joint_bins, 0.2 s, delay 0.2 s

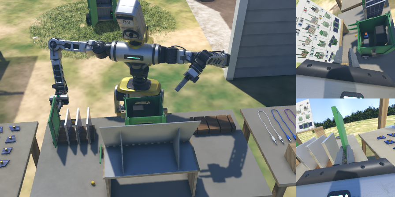R joints 55 96 -118 108 -103 -59 -6, 366 -424 128, 97 26 -2, 26 -97 0, 8. L joints 113 84 -82 109 -60 71 -65, 430 290 411, 49 -58 -64, -83 -11 -54, 18. Torso joints 480. Base. Camera 1729 359 1334, -78 -13 -61, -16 99 0

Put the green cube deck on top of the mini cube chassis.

134 146 160 149 134 166 136 0 128 128 128 128 128 128 128 43 128 128 128 128
